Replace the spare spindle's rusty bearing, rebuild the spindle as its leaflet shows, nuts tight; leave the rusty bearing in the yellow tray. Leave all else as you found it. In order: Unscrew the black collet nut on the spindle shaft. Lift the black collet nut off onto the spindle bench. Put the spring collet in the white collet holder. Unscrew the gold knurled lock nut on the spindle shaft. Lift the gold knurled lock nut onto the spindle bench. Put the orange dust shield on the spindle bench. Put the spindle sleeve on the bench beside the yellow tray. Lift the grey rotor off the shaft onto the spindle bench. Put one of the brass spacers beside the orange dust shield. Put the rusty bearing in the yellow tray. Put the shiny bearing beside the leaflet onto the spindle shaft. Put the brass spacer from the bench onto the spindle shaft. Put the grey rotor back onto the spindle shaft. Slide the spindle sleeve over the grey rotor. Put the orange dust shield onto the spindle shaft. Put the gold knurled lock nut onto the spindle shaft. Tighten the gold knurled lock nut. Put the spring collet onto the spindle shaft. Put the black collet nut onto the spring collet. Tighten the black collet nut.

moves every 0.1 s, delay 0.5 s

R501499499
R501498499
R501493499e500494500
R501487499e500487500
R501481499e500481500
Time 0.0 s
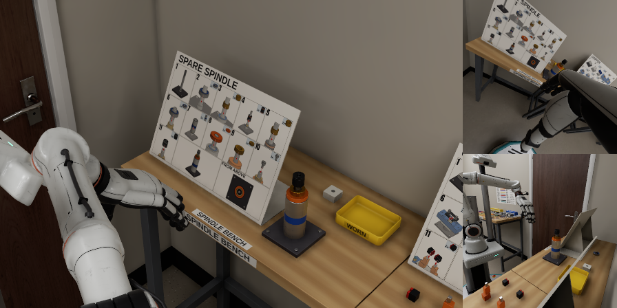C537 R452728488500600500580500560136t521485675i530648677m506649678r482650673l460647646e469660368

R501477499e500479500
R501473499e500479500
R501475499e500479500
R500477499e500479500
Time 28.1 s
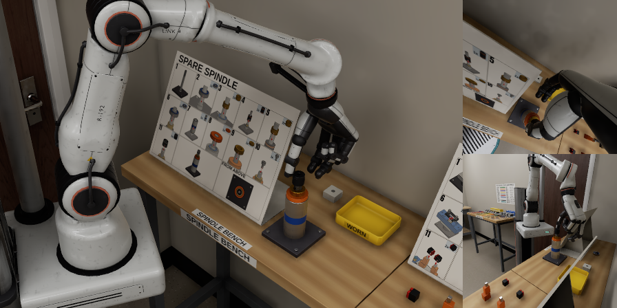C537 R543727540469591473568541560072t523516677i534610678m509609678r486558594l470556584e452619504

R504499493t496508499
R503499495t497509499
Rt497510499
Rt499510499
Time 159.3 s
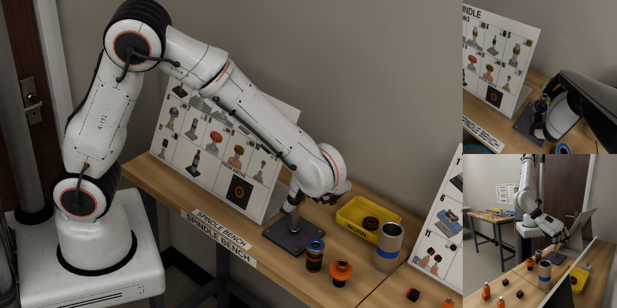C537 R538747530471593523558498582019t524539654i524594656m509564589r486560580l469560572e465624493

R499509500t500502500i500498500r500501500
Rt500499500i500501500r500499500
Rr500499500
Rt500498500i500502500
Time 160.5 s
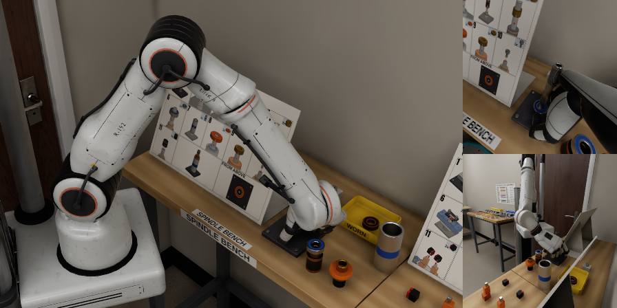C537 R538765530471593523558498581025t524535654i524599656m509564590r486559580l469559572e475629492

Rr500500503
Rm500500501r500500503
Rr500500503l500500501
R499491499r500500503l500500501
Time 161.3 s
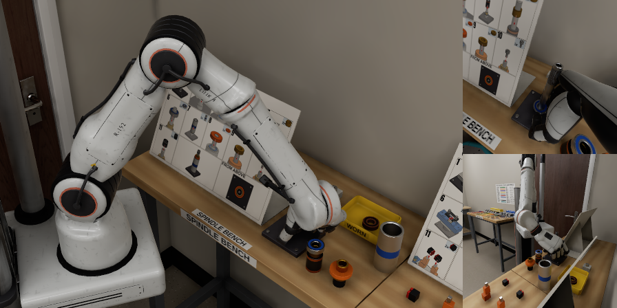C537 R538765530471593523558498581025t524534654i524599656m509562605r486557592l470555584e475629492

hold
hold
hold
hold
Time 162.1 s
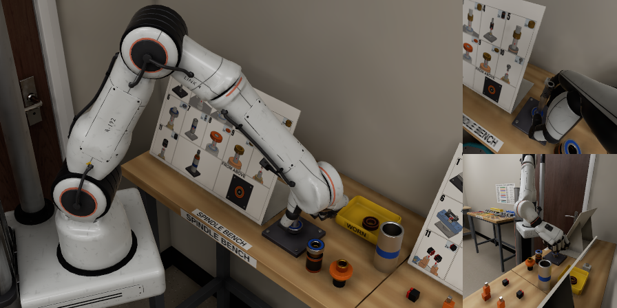C537 R538754530471593523558498581025t524534654i524599656m509562605r486557594l470555585e468625493

Rt499459511i509536508m500577558
Rt498473502i508517501m502568530
Ri506506499m502543506
Rt499496499i502503500m501517500
hold
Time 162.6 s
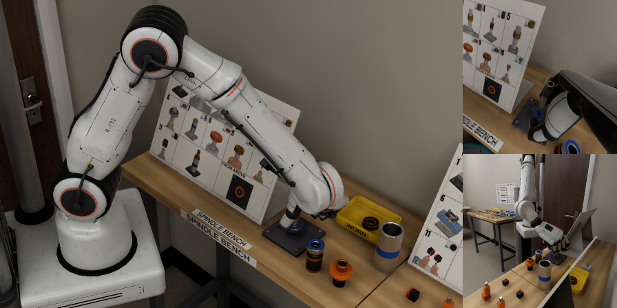C537 R538754530471593523558498581066t524513674i525627677m507574647r486557594l470555585e468625493

Ri500502500
Ri500497501m500500499
R501493498t500506501i500490501m500494499
R503485497t500511501i500486501m500489500
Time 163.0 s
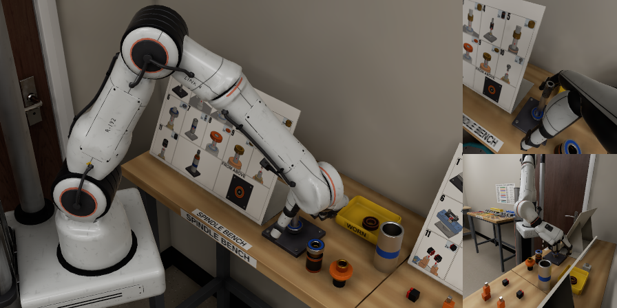C537 R538754530471593523558498581136t522486676i533647677m509647678r486557594l470555585e468625493

R510482492t500512501i500489500m500487501
R517483487t500512500i500489500m500487500
R521486478498500498500t499512500i500489500m500488500
R522487471495500494500t499512500i500489500m500488500
R520488466493500492500t500512500i500489500m500488500
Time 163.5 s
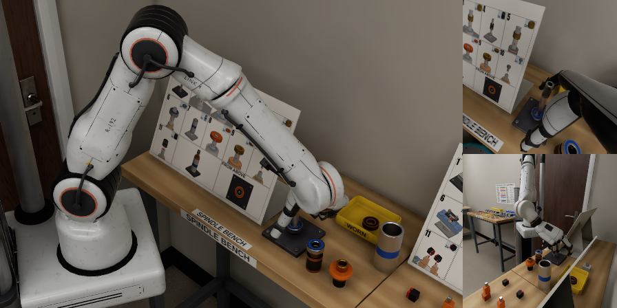C537 R538753530471593523558498581136t522486676i533643678m509647678r486557594l470555585e467625493

R517490463492500491500t500511500i500489500m500488500
R515494461492500491500t500510500i500489500m500488500
R515496459492500491500t500510500i500488500m500488500
R513502462492500491500t500510500i500488500m500488500
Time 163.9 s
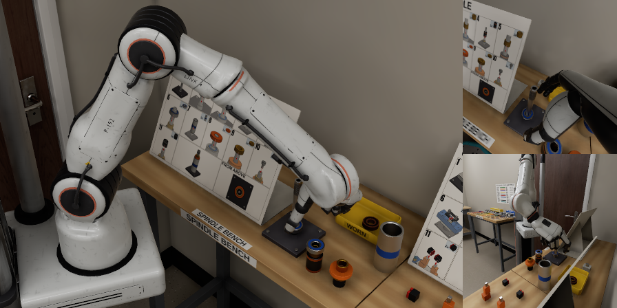C537 R547745522474594521558498581100t521505677i533625678m509628678r486557594l470555585e467625491

R510507467493500492500t500509500i500488500m500488500
R506511478494500494500t500510500i500494500m500495500
R503514487495500495500t500510500i500496500m500495500
R500511496t500501499i500497499m500498499r500500499
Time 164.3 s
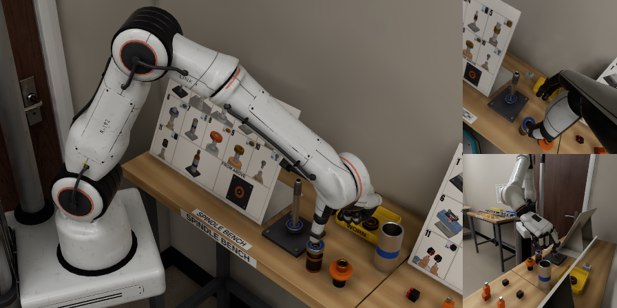C537 R556742506487599511558499582071t521519677i533611678m509612678r486557594l470555585e465624488

Rt500499500i500498500m500499500r499500500
R499499501499500499500t500499500
Rt501505500i500499500m500499500r500500499l501500499
R499499500t500501500i501500500m501500500r501500500l501500500
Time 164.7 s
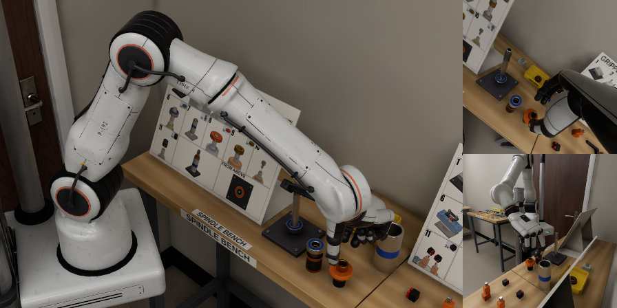C537 R561745493498600502558500581046t521531677i533598678m508600678r486557594l470555585e466625485

Rt500501500
Ri500501500m501500500r500500501
R499503500t500503500i499499500m500498500
R499509500t501510498i499496499m499495499r499501497l500501497
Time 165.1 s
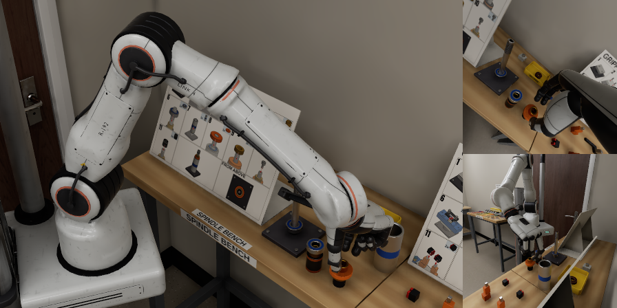C537 R562748492500600500558500582043t521532677i533596678m508598678r485557594l469555585e466625486

R499513500t501516497i499493498m499493498r500500496l501500496
R499512500t500499500i501502500m500501500r500500501l500500501
R498507500t499493502
R498502500i501505501
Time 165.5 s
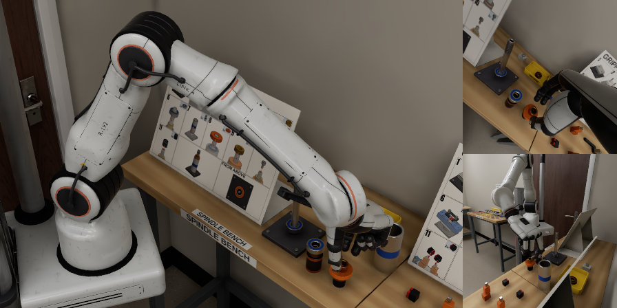C537 R562748492500600500558500581040t521535677i533596678m510597678r486557594l470555585e466625486

hold
Rt500502500i500499500
Rt500507500i500496500m500496500
hold
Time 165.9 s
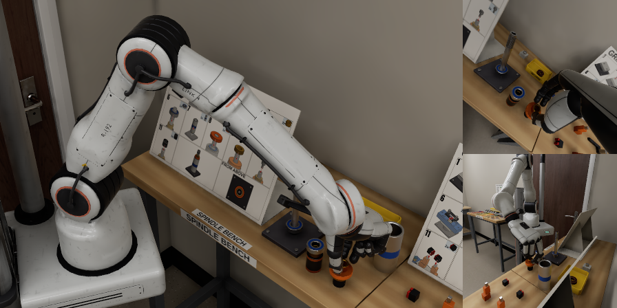C537 R562753492500600500558500582034t522540676i534595678m509595677r486557593l470555584e468626485

Rt500505500i500496500m500496500
Rt500505500i500496500m500496500
Rt500504500i500496500m500496500
Rt500504500i500495500m500496500
Rt500505500i500495500m500496500
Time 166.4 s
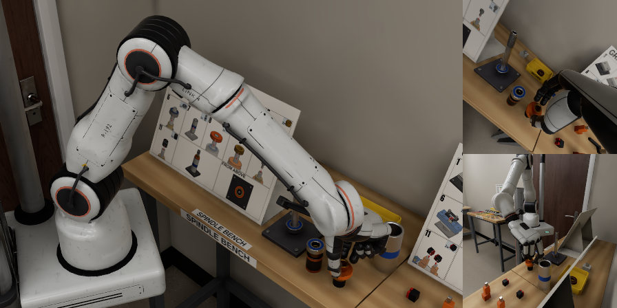C537 R561753492500600500558500581034t521540677i534595678m509596678r486557594l470556585e468626485

Rt500500499i499500500m500496500
Rt500499500m500495501
Rt500507498i499496499m500499499r500500499l500500499
Rt501514497i499493499m500498498r500500496l501500496
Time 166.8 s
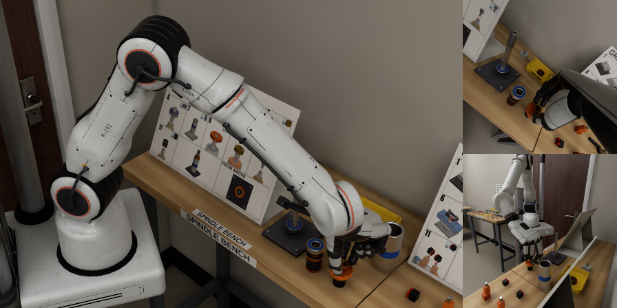C537 R561753492500600500558500581020t521547677i534589678m509589678r486557594l470556585e468626485

Ri500494499
Rt501512497i499493498m500495498r500500496l501501496
Rt501512496r500500496l501501496
Rm499494497r500500496
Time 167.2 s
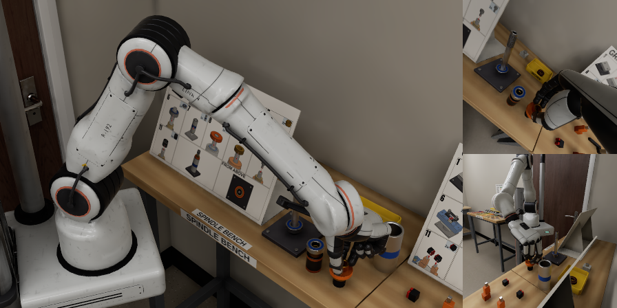C537 R561753492500600500558500581019t521546677i533588678m509585679r486557594l470556585e468626485

Rr500501496l500501497
Rt501513496i499492497r500501496l500501497
R500494500r500501496l500501497
R500487500r499501496l500501497
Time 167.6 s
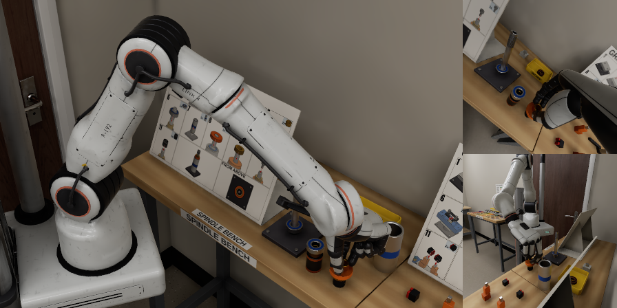C537 R561753492500600500558500581015t521550677i534587678m509587678r486557589l470556580e468626485

R498472502t502514496m500494498l500501497
R496459505t502515496i498492498r499502498l500501498
R493451511t502516495m500493498
R489451518i498491497m500492497r500502499
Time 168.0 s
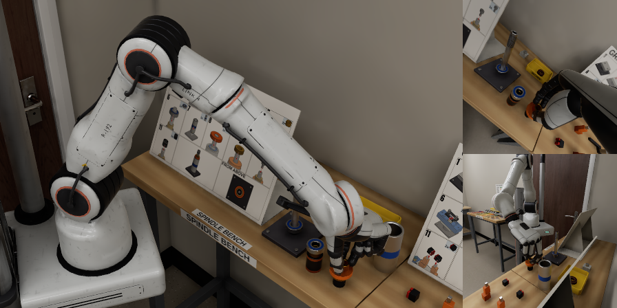C537 R561753492500600500558500581014t521550676i534586678m508586677r486558584l470557576e468626485

R485454526r500502499
R481459532
R478467538
R476473541
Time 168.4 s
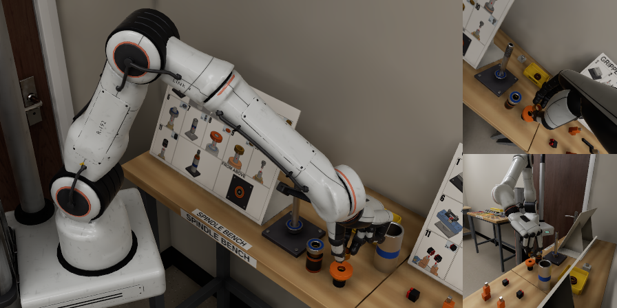C537 R561740493500600500558500581014t521551676i534586678m508587677r486559580l469559573e459621488

R475481543
R474489544
R477500539
R483509529
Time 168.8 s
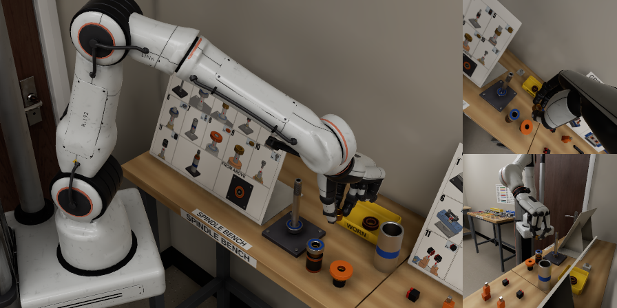C537 R555723503501600499558500581014t521551676i534586678m508586677r486561580l469559572e447618493

R490515517
R496515506
R499511500
hold
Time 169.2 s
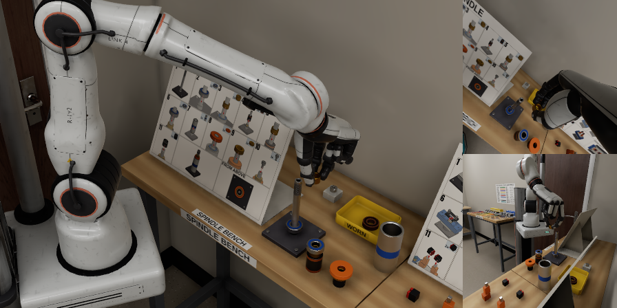C537 R542715524500600499558501581014t521551676i534586678m508586677r486561579l469559572e429616496

hold
hold
hold
R498501499
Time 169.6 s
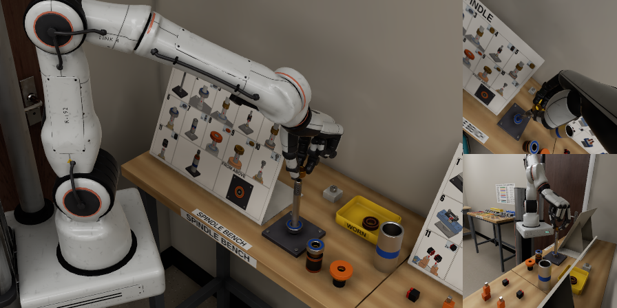C537 R538720530500600499558501582014t521551676i534586678m508586677r486561579l469559572e429616497

R497502498
R498503498
R499504499
R499505499
R499504499
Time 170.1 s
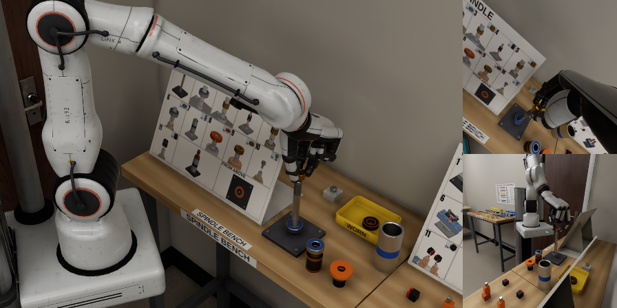C537 R538721530500600500558500582014t521551676i534586678m508586677r486561579l469559572e429616496

hold
hold
R499511500
R499523500
